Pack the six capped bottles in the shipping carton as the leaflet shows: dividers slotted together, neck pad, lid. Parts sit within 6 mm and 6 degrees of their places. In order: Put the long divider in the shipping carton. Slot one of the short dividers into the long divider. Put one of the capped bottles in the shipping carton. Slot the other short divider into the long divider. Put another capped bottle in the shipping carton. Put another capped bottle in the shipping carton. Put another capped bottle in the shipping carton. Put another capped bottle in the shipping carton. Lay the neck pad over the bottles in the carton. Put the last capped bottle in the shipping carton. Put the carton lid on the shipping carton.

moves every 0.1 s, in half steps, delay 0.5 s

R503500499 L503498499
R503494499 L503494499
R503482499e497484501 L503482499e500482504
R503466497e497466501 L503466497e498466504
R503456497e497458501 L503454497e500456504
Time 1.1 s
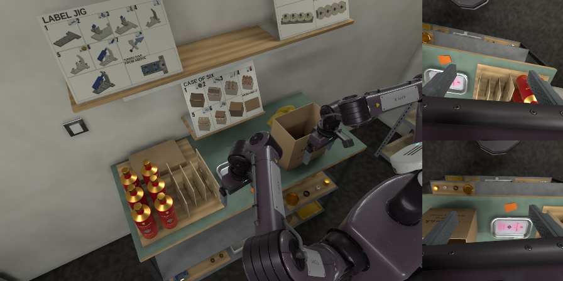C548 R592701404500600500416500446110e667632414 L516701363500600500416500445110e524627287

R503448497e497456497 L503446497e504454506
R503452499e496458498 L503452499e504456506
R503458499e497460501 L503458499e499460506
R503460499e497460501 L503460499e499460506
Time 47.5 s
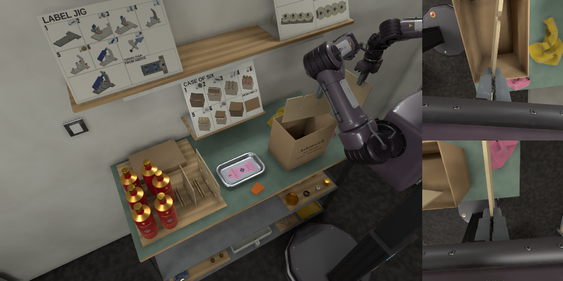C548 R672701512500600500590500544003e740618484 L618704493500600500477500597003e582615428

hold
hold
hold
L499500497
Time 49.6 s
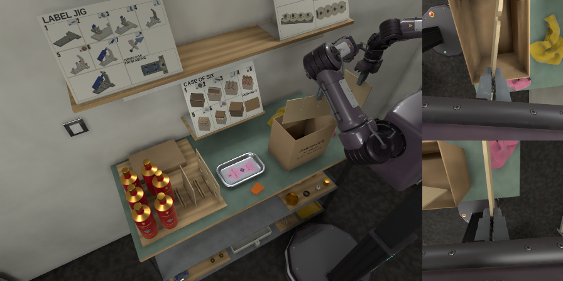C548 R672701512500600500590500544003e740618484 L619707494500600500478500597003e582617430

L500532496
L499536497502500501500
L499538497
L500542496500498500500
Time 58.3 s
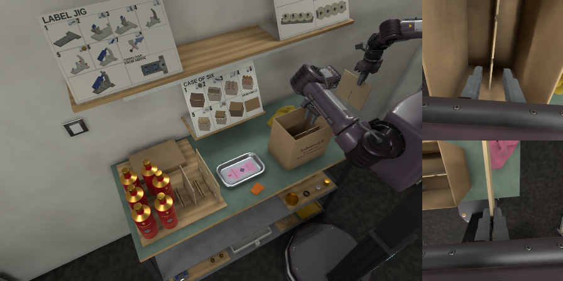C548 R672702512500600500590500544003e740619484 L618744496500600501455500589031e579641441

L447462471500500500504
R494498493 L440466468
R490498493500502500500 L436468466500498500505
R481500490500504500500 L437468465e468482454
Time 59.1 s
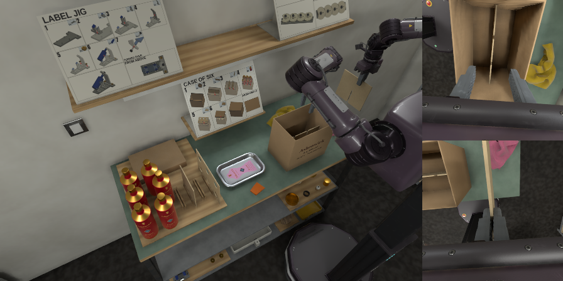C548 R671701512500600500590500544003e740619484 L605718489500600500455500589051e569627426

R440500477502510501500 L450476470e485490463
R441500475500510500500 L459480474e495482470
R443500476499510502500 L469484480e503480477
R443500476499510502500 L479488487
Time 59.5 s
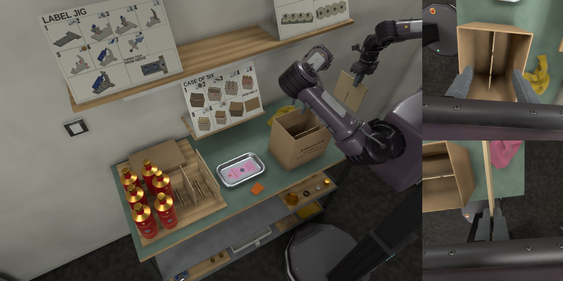C548 R665702509500600500591500540003e735618485 L591711482501600500455500589060e561623415

R444500474500510500500e438488493 L488492493
R444498474500510500500e437480484
R444498472500510500500
R446498473499510502500
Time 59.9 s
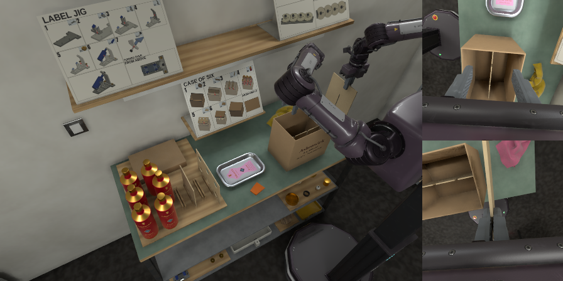C548 R650702504500600500595499532003e721617487 L579706475501600500455501589060e557619404

R448500478501510503500
R455504483502510501500
R463508484500508500500
R471510487
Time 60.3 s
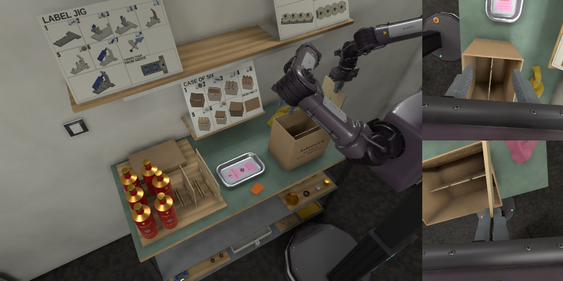C548 R637702498501600500597499525003e708614485 L576704474501600500455501589060e557619403

R481512490499502502500
R492512492
R500510496502502501500
R503506499
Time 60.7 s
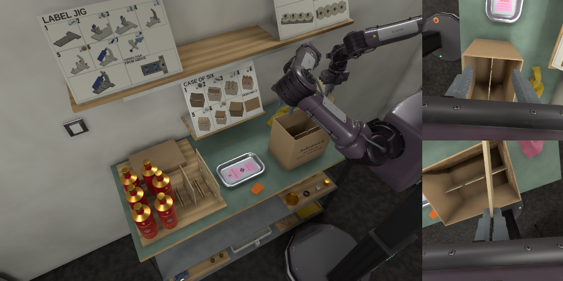C548 R627702494500600500598500518003e700615485 L576704474500600500455501589060e557619403

R503502499500500500500
hold
hold
hold
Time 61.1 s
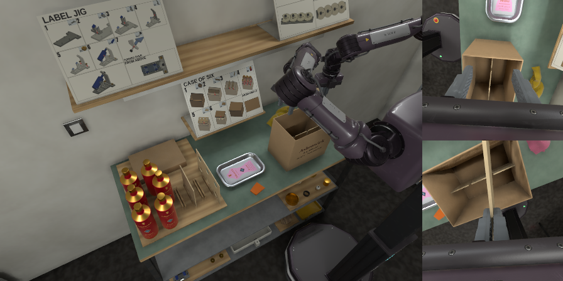C548 R622705492500600500599500516003e696617485 L576705474501600500455501589060e557619403

hold
hold
hold
hold
R506500501 L506498501
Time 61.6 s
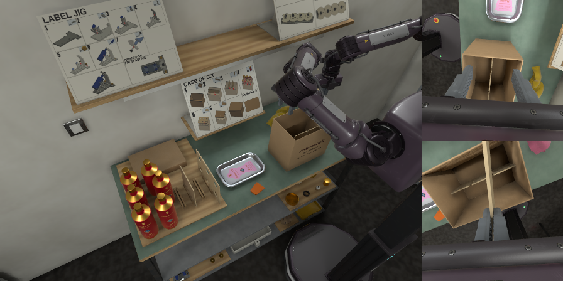C548 R621706492500600500599500515003e695618485 L576704474501600500455501589060e557619403

hold
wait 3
R503500497
R503502497
R503506499
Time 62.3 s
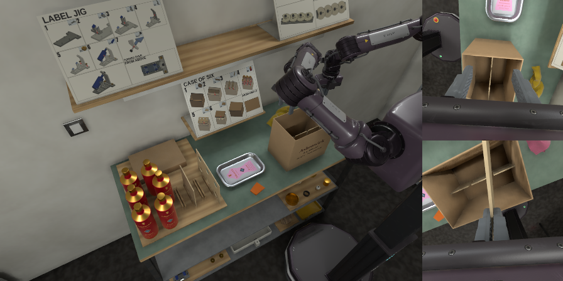C548 R622706492500600500599500515003e695618485 L576704474501600500455501589060e557619403

R503510499e492502499
R503516499
R504520500
R504522500500498500500
R504524500500496500500
R504526500500492500500
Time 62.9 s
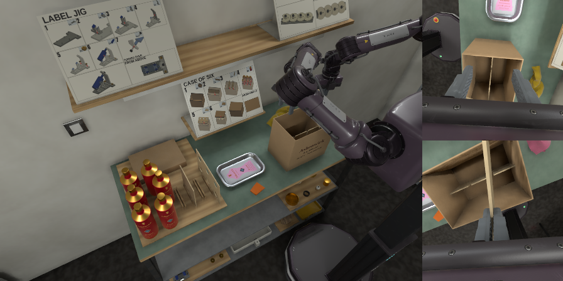C548 R622707492500600500599500515003e695618486 L576704474501600500455501589060e557619403

R504528500499490502500
R505528498499488502500
R507528499500484500500
R507528499500484500500
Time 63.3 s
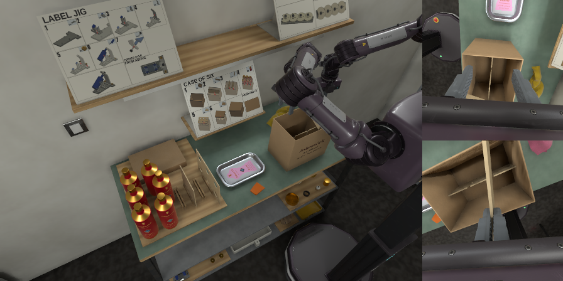C548 R622712492500600500599500516003e694620486 L576704474501600500455501589060e557619403

R505528498500484500500
R504528500500482500500
R504526500502484501500
R504524500502488501500
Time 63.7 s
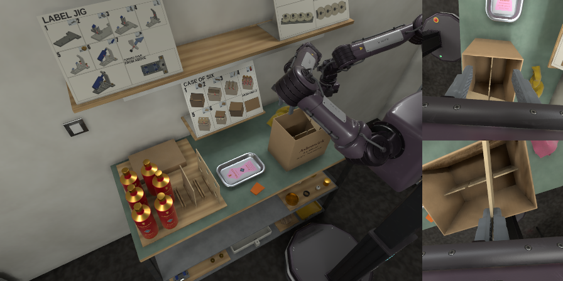C548 R622718493500600500597500523003e694623488 L576704474501600500455501589060e557619403

R505524498500490500500
R505520498499492502500
R503516499499494502500
R503512499
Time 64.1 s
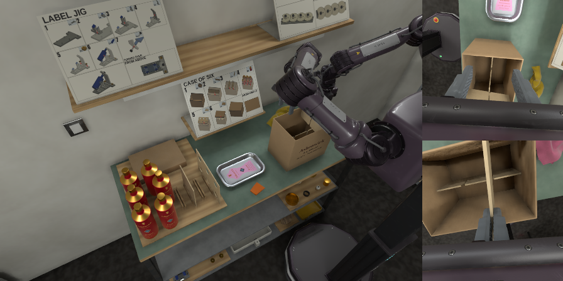C548 R623725493500600500593500536003e692625489 L576704474500600500455501589060e557619403

R503508499
R504506500
hold
R503500497
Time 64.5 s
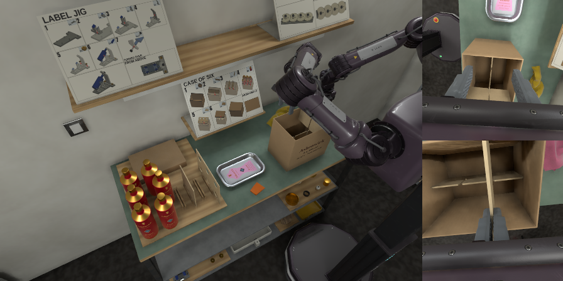C548 R623730493500600500590500544003e691627490 L576704474501600500455501589060e557619403

hold
hold
hold
hold
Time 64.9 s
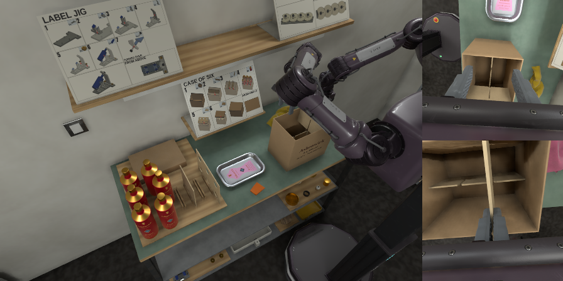C548 R623733493500600500590500545003e691629491 L576704474501600500455501589060e557619403

R504500500
hold
R504502500
R504504500501498498500
R504506500e489498495
R503506499
R501508498
R503510499
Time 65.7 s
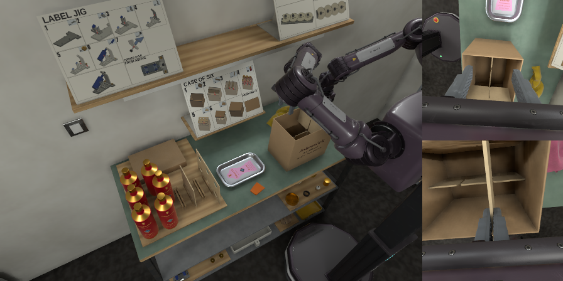C548 R623733493500600500590500545003e691629491 L576704474501600500455501589060e557619403

R504508500
R504508500
R503510497
R503510497
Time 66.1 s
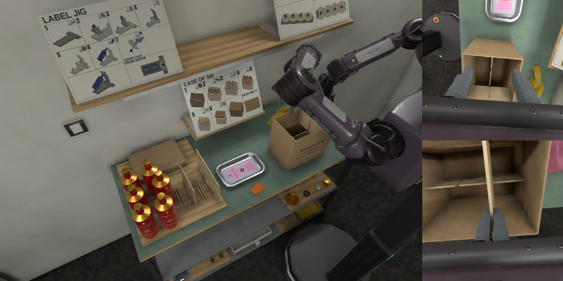C548 R623734493501600500589499545003e690629490 L576704474500600500455501589060e557619403

R503510499
R503510499
R503510497
R503510497
